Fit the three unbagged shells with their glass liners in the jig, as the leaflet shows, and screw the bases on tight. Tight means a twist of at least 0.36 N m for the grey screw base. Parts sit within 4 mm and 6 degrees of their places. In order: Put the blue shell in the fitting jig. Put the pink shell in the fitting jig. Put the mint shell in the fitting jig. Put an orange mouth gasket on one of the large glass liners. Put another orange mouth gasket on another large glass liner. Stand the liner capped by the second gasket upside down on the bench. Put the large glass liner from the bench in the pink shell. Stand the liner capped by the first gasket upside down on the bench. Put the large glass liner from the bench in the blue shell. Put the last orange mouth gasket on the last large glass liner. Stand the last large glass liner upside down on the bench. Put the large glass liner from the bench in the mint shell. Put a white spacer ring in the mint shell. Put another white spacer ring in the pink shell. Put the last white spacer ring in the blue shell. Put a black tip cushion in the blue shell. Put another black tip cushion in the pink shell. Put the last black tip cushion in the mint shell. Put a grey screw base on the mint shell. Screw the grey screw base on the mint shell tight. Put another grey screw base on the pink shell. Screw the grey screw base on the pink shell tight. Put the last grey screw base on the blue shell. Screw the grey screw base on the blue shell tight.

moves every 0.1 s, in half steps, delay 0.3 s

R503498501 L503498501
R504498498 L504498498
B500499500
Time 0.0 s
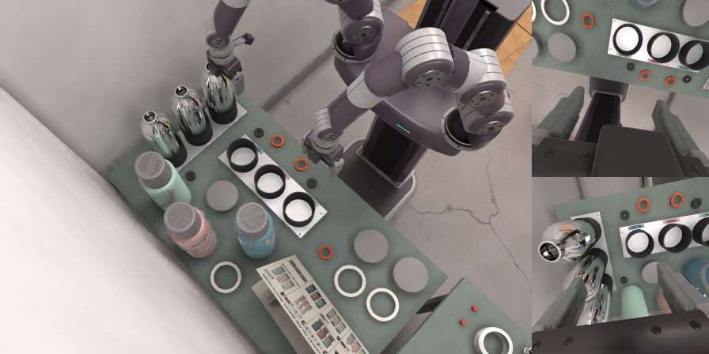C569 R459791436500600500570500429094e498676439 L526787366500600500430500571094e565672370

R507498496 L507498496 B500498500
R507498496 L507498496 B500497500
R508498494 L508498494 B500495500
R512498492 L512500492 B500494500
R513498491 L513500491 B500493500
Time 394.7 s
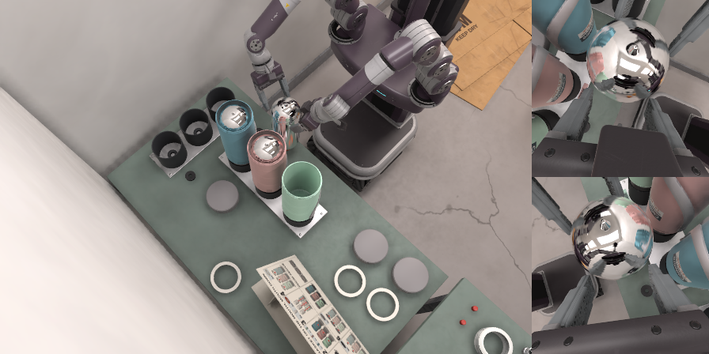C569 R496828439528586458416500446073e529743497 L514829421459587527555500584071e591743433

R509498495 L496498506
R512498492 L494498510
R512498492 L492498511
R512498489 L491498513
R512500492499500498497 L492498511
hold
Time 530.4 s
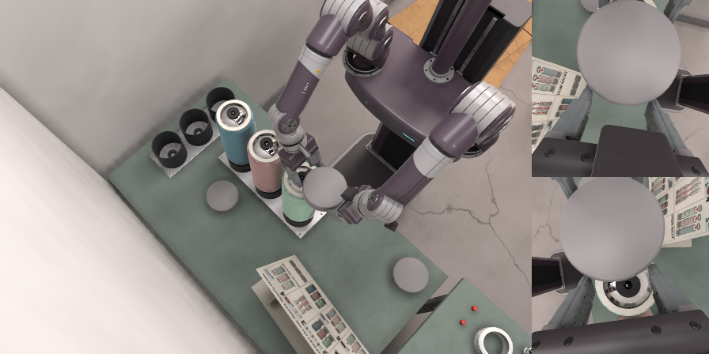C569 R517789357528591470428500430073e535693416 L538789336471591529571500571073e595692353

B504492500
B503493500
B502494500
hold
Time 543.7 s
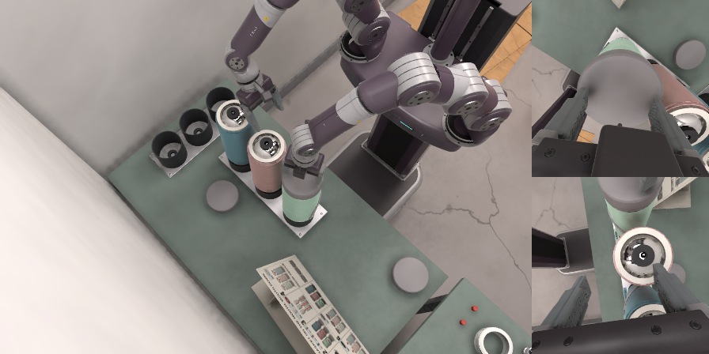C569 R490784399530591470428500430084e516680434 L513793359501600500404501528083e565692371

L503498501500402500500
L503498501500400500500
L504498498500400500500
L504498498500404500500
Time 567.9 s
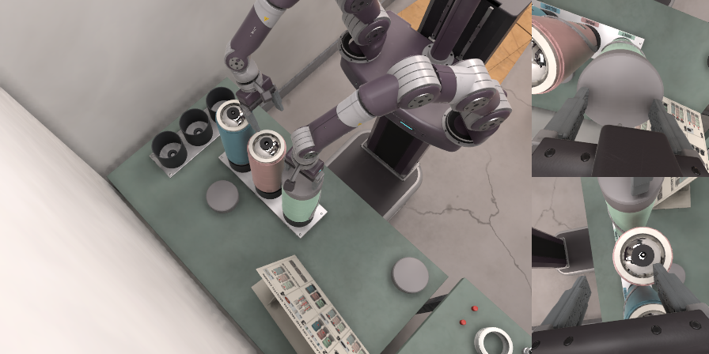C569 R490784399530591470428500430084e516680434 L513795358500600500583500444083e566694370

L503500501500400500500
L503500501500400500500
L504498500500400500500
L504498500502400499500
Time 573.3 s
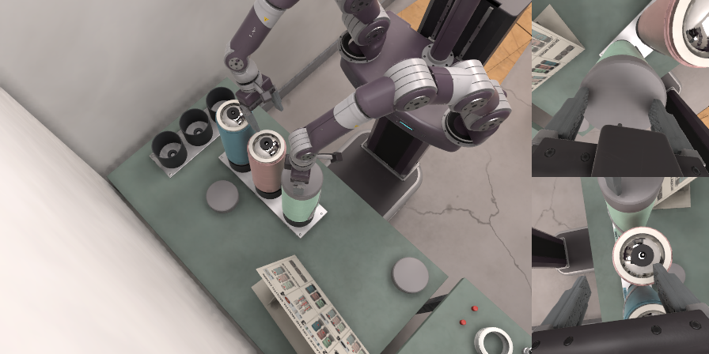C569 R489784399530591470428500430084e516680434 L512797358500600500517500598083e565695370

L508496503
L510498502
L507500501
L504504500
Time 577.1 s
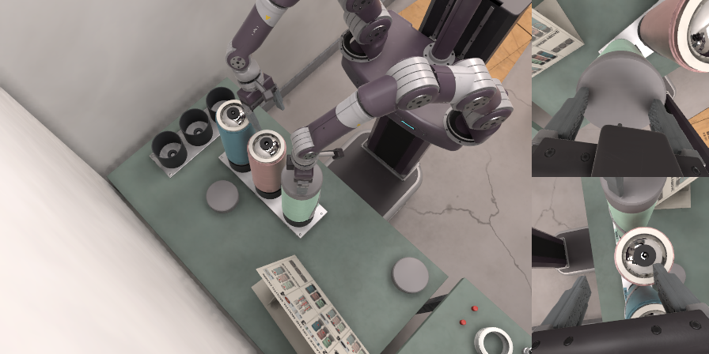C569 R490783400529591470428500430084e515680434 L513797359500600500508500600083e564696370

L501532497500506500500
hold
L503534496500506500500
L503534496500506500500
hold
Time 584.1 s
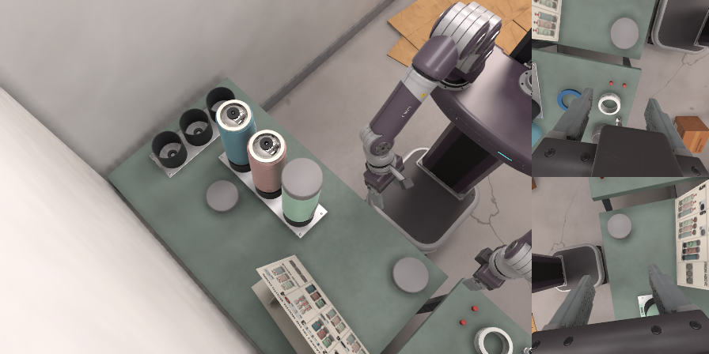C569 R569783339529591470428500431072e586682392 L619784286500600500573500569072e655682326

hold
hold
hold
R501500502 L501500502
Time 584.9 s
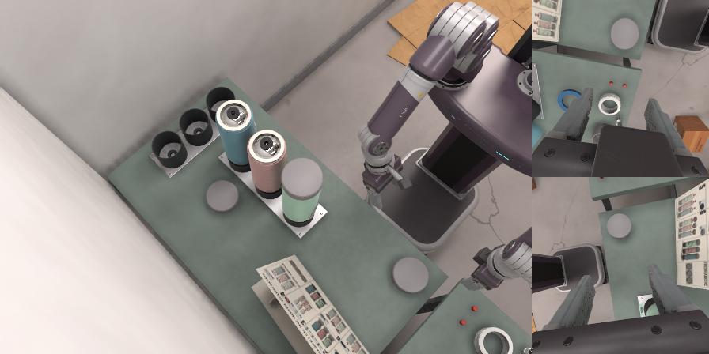C569 R569783339529591470428500431072e586682392 L619784287500600500573500569072e655681326

R501542502e499544498 L501540502e499542498
R501532502e500536500 L502532504e500536500
hold
hold
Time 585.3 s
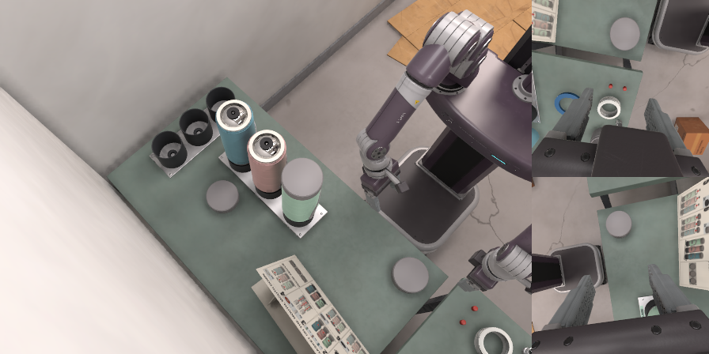C569 R569790339529591470428500431072e586690392 L619791287500600500573500569072e655689326

L503498501
hold
hold
R503512501 L501508502
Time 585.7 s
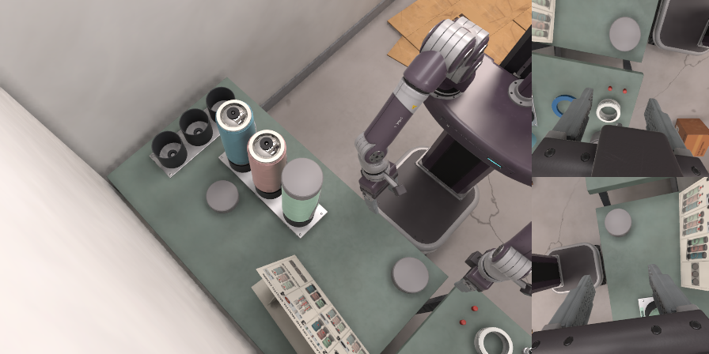C569 R569795339529591470428500431072e586694392 L619796287500600500573500569072e655694326

R503526501 L501520502
R502546499 L501542502
R502562499 L502560499
R501572497 L502570499
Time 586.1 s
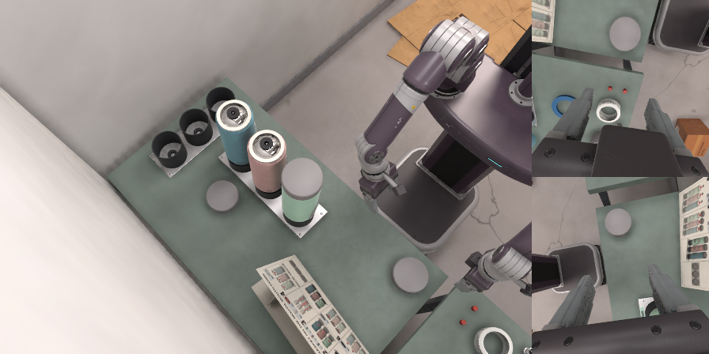C569 R569795339529591470428500431072e586695392 L619796287500600500573500569072e655694325

R501574497 L503570501
R504576500 L504570503498498501500
R506576504 L505572502
R506576504498500501500 L503574501
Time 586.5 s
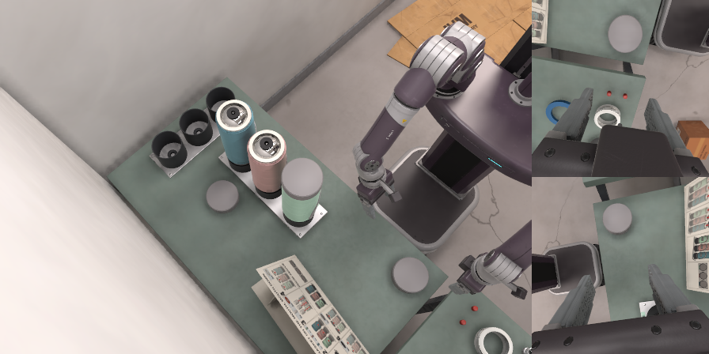C569 R569807338530591470428501430072e581702386 L619807286501600500573499569072e651700321

R505578502 L503576501
R504580498 L504574503
R504580498 L504574503
R504578500 L501574502
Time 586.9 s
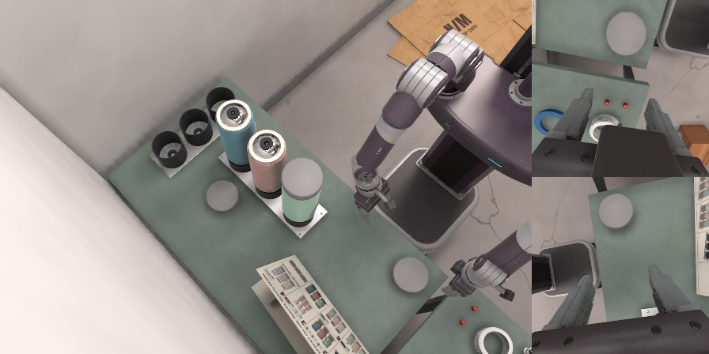C569 R570826338530591470428501430072e576713380 L619825286501600500572499570072e645710315

R503576501 L502574504
R503576501 L502574504
R504576498 L501574502
R501576497 L501576502
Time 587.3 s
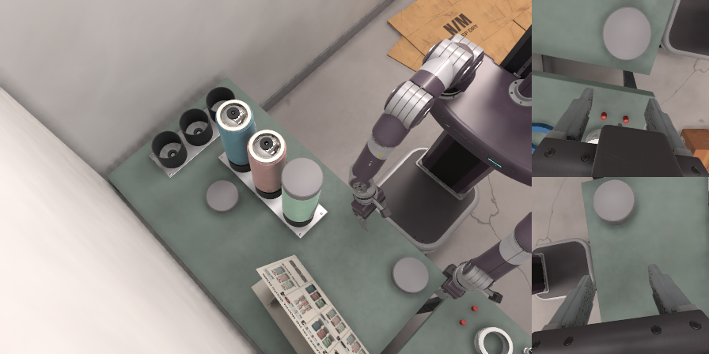C569 R571844338530591470428501430072e572727375 L620841286501600500572499570072e641722310

R499576498 L501576502
R501576497 L501576502
R504576498 L499576503
R504574500 L499574503
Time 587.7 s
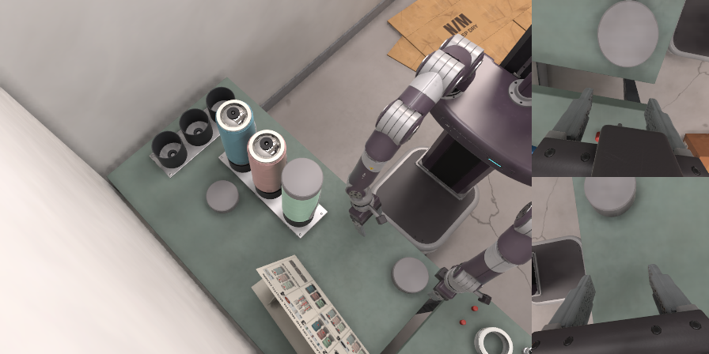C569 R571861337530591470428501430072e570743372 L620858286501600500572499570072e637736306

R503566501 L499568503
R502548499 L501552502
R500530500 L500532500
R498512501 L500512500
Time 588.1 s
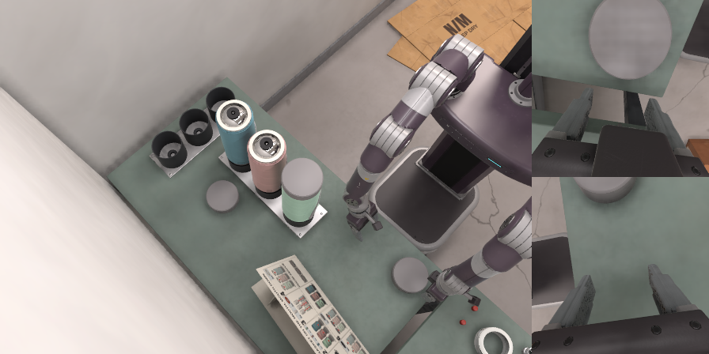C569 R572878337530591470429501430072e569760371 L620875287501600500572499570072e635752304

L501502502
hold
hold
hold
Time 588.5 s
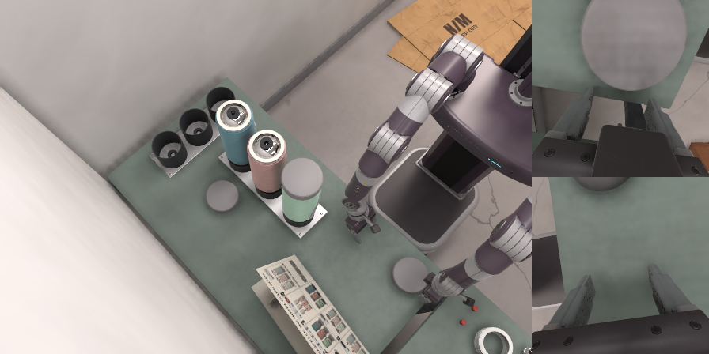C569 R572885337530591470428501430072e570767372 L619883287500600500572500570072e635760304

hold
R502498499 L500498500
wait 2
R500498500
hold
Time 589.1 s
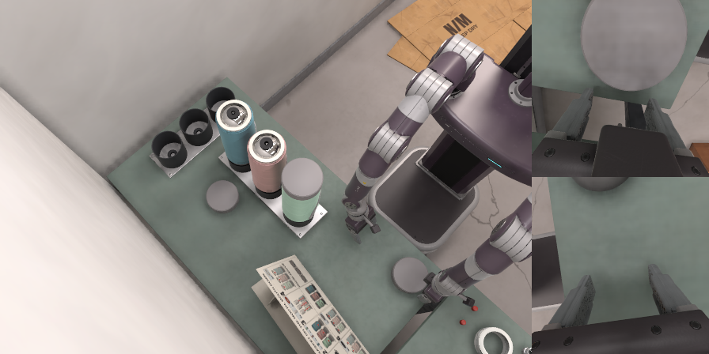C569 R572885336529591470428500430072e570767372 L619883286500600500572500569072e635760304

R501498502
R498498505 L501504502500498500500
R496500509 L501512502
R493504513 L501520502
R491508513499498498500 L502526504
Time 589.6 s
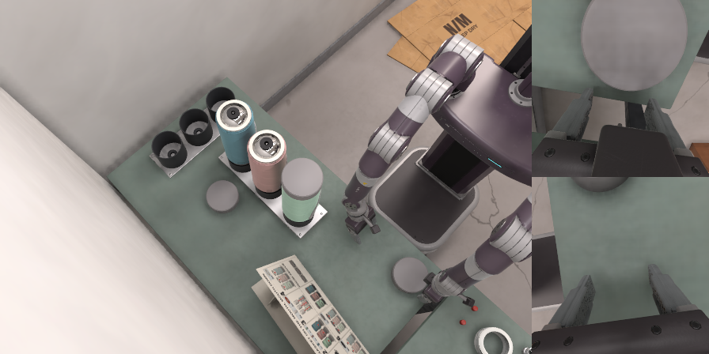C569 R572885336529591470428500430072e570767371 L619883286500600500572500569072e635760304

R493512508 L496518506501500502500
R496512505500500500500 L490510512
R498510501 L483504520
R503510501 L478502527
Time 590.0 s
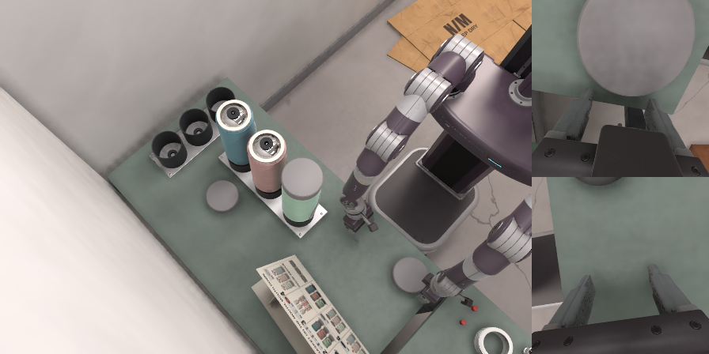C569 R570886338530590470429500430072e568769373 L619888287500600500571500570072e635765304

R503508501 L476498528
R503506501 L478498527
L477498525501500502500
R503500501 L477498525504500503500
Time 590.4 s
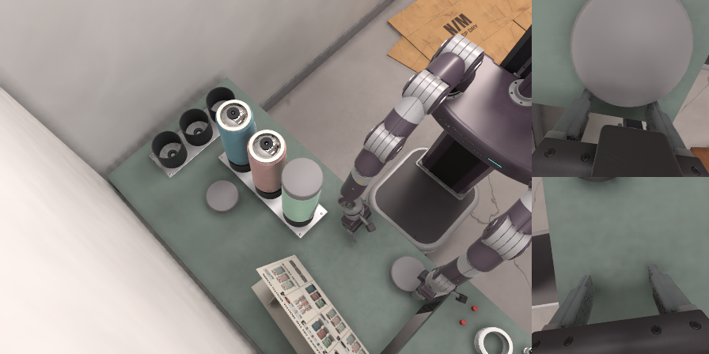C569 R569889338530590470429500430072e568772373 L616890290500600500571500570072e633766307

R503500501 L476498523505500504500
R502502499 L477500525505500504500
L475500526505500506500
R503500501 L472500528506500508500
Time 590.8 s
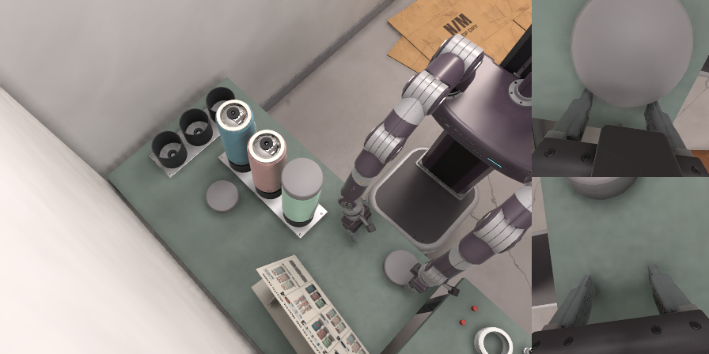C569 R570890338530590470429500430072e569773373 L611890296499600501571500570072e629766311

L472498528509500509500
R502498499 L474500529510500511500
R502498499 L477500525511500512500
R503500501 L481500521513500512500
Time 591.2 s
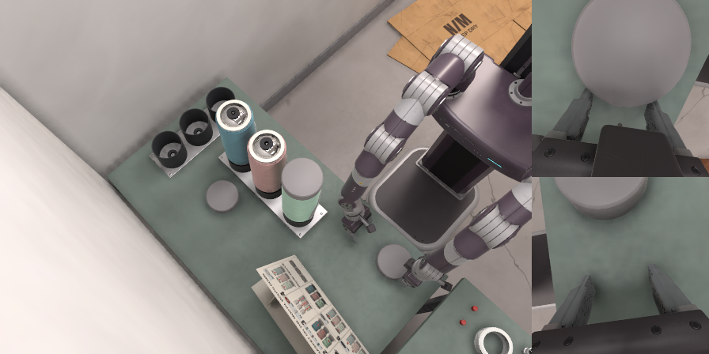C569 R570891338530590470429500430072e569773373 L605890301495600505571500570072e627767314

R503500501 L487500518512500510500
R504498498 L488500515510500511500
L488500513510500511500
L490500512510500511500
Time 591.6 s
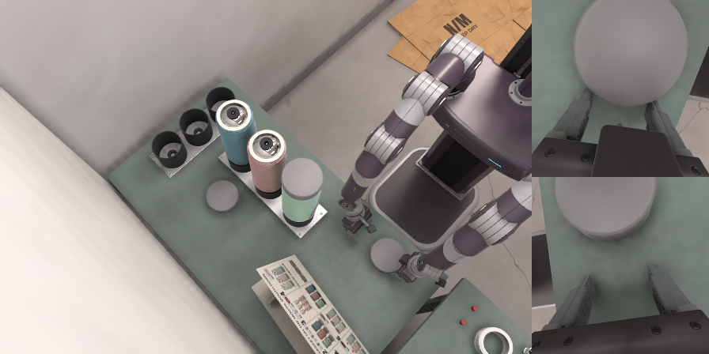C569 R570891338530590470429500430072e569774373 L600890307488598513571500570072e629769316

R503500501 L492500511510500511500
R504500500 L490500512510500511500
R504498498 L491500513510500511500
L488500513510500511500
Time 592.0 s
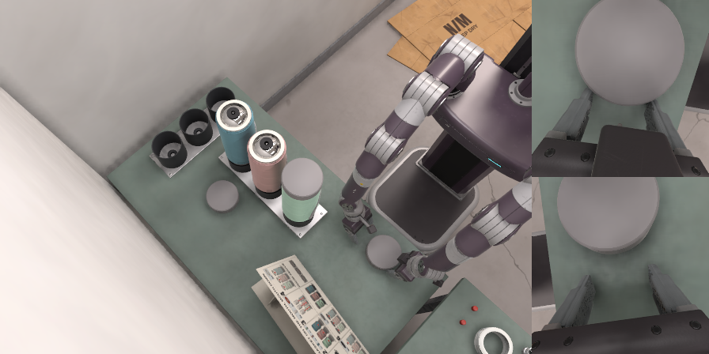C569 R570891337530590470429500430072e569774373 L597891309481596520571500570072e631772316

R504498498 L488500515509500509500
R506498499 L488498515507500505500
R506498499 L489498514505500504500
R505498497 L490498512
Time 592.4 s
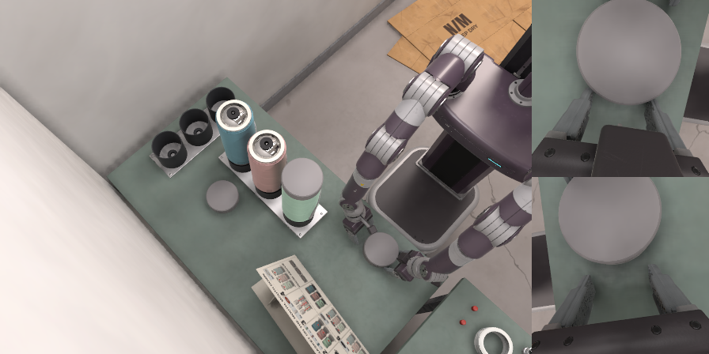C569 R570891337530590470429500430072e570774373 L595891312473593527571500570072e634775316

hold
R504498500
hold
hold
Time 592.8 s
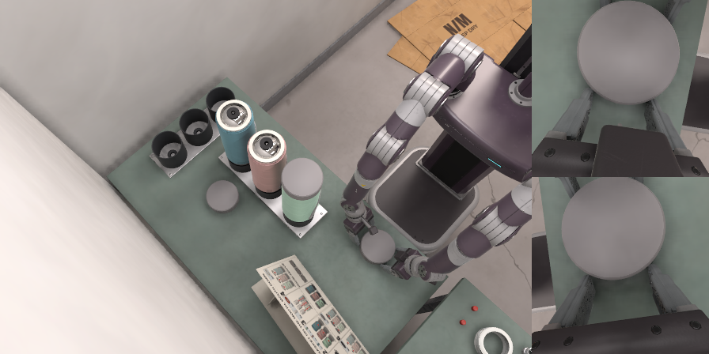C569 R571891336530591470428500430072e570774372 L592891314471591530571500570072e634777317

R506498499 L497498504
R508498498 L496498506
L495498507
R509498495
L495498507501500502500
hold
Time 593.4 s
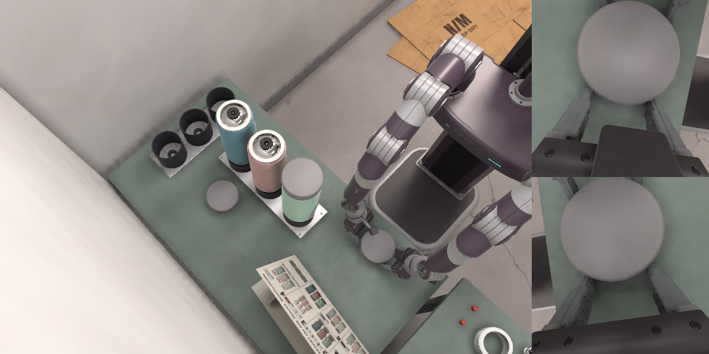C569 R571891336529591470428500431072e570773372 L592891315471591530571500570072e634777317

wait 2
L493498508
R511496495 L493496508
R511494495 L493494508
R511492495 L493492508
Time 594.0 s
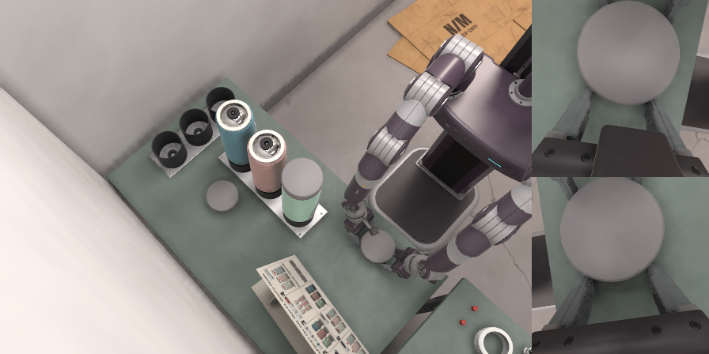C569 R571891336529591470428500431072e570773372 L592891315471591529571500570072e633776317

R509490495 L495490507
R509486495 L495486507
R511480495 L493478508
R509470495 L493468508
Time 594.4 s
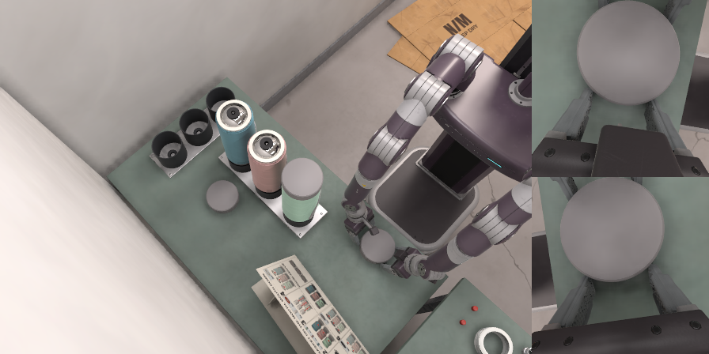C569 R571890336529591470428500431072e570772372 L592890315471591529571500570072e633775317

R509458495 L493458508
R511444495 L495446507
R511436495 L495436507
R511436495 L495434507
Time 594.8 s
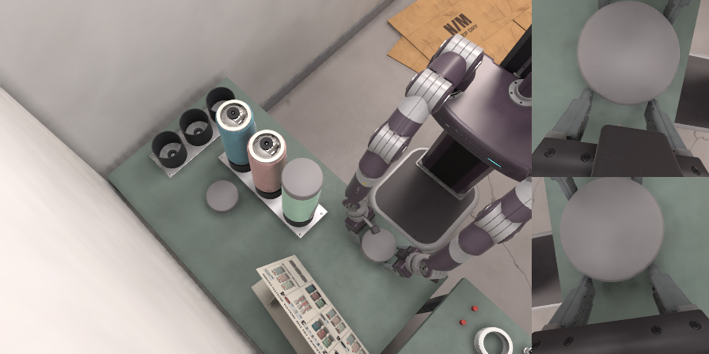C569 R571885336529591470428500431073e570768371 L592885315471591529571500570072e633771317

R509436495 L493434508
R509434495 L493434508
R509434495 L493434508
R511434495 L495434507
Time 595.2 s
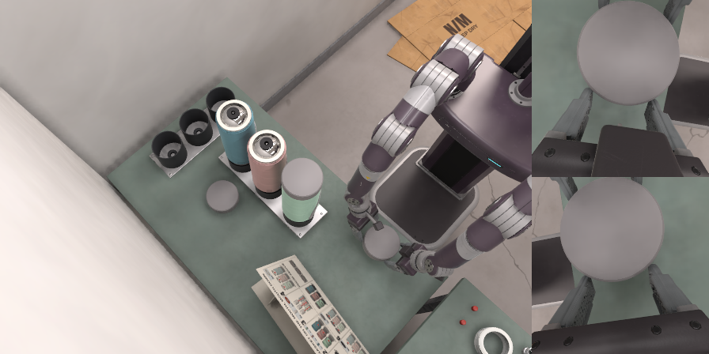C569 R571872336528591470428500431073e570756371 L592872315471591529571501570072e634759317

R511434495 L495434507
R511434495 L496434509
R509434495 L496434509
R509434495 L496434509
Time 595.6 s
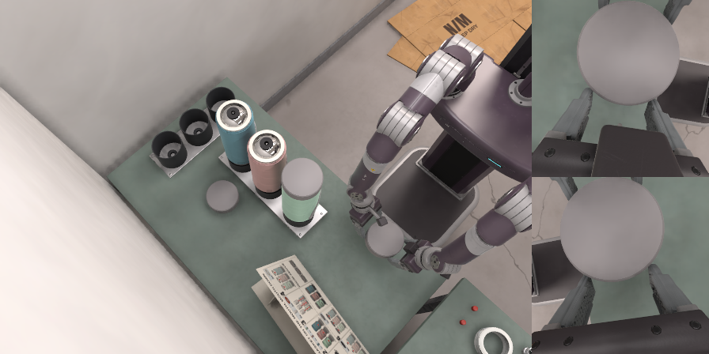C569 R571858336528591470428500431073e571742372 L592858315471591529571501570072e635746318

R509434495 L493434508
R509434495 L493434508
R509434495 L495434507
R509434495 L495434507
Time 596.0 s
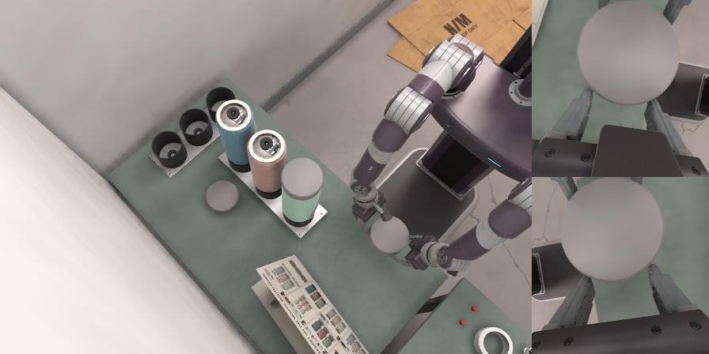C569 R571844336528591470428500430073e573730374 L592844315471591529571501570072e637734320

R509434495 L496434509
R509434495 L496434509
R509434495 L495434507
R509434495 L495434507
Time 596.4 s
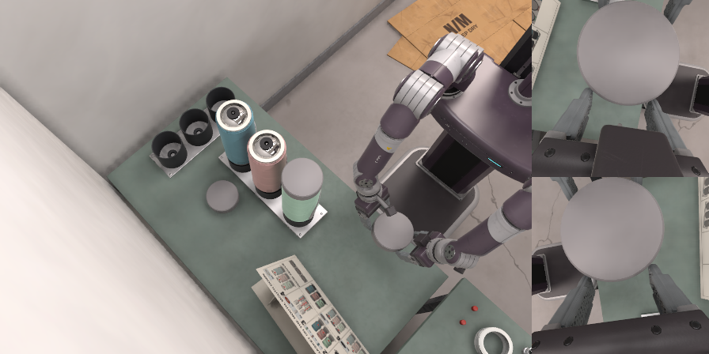C569 R571830336528591470428500431073e576718378 L592830315471591529571501570072e640723323

R509434495 L495432507
R509434495 L496432509
R509434495 L496434509
R509434495 L495434507
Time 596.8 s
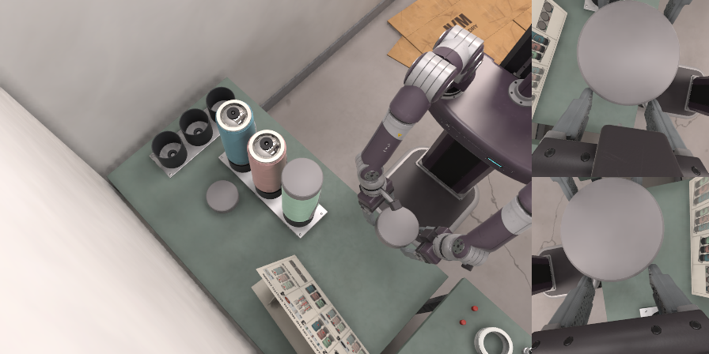C569 R571816336529591470428500431073e580708382 L592817315471591529571500570072e644713326

R508434494 L495434507
R509436495 L496436509
R509442495 L496442509
R509452495 L495450507
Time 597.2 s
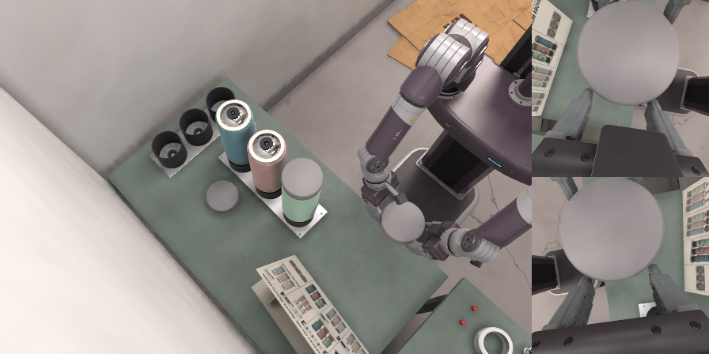C569 R571802336529591470428500431073e585699388 L592802315471591529571500570072e649704330

R508464494 L495464507
R509476495 L496476509
R509486495 L496486509
R509492495
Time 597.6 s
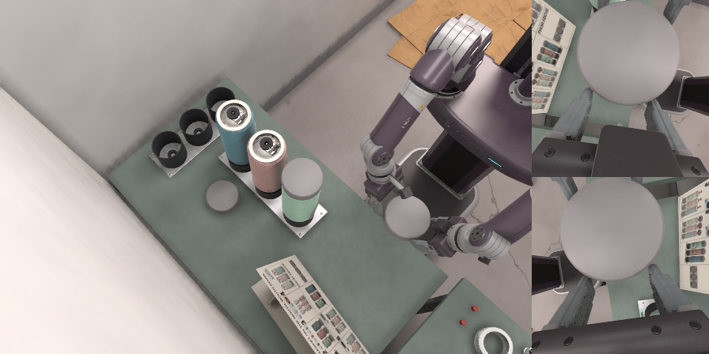C569 R571792336529591470428500430073e589693392 L592792315471591529571500570072e653699333

hold
hold
hold
hold
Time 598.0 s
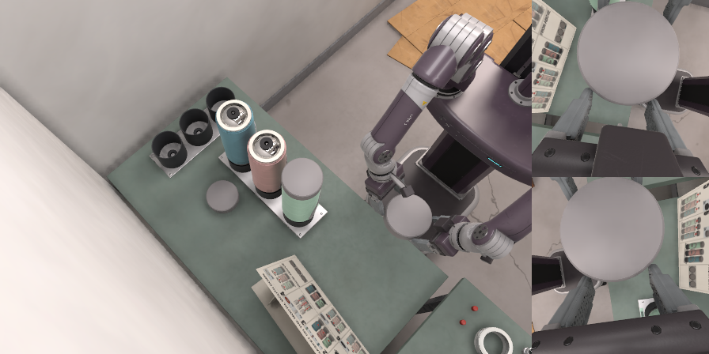C569 R571789336529591470428500430073e590692393 L592789315471591529571500570072e654697334

B500499500
B501497500
B501496500
B501494500
B502493500
B502492500
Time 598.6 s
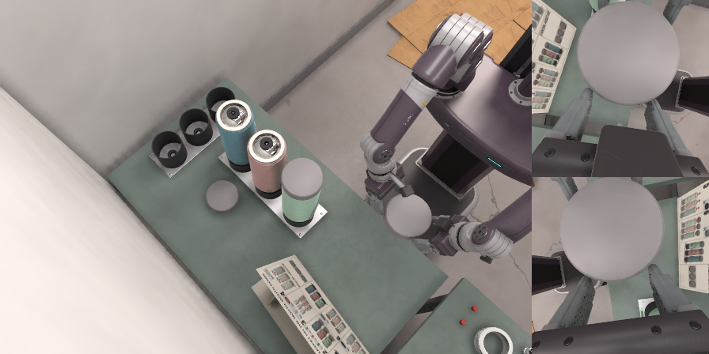C569 R571789337529591471428500430073e589692394 L592789315471591529571500570072e653697334

B502492500
B503491500
B503490500
B502490500
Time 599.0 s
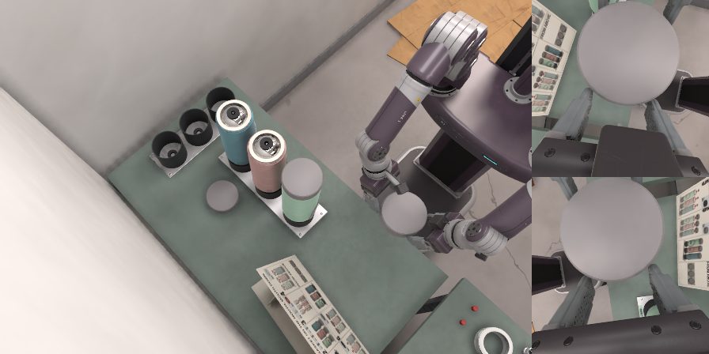C569 R568789338529591471428500430073e587692395 L589789317471591529571500570072e651697335

B502490500
L496498509 B503490500
B503490500
B502491500
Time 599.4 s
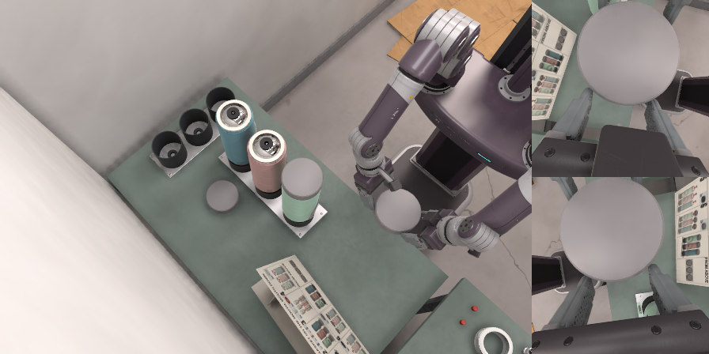C569 R564789340529591471428500430073e583692397 L585789319471591529571500570072e647697338

B502492500
B502493500
B502494500
B501495500
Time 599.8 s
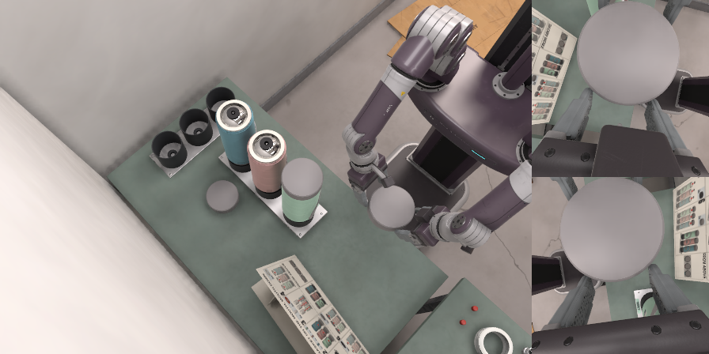C569 R560789343529591470428500430073e579692400 L581789321471591529571500570072e643697340

B501496500
hold
hold
B500499500
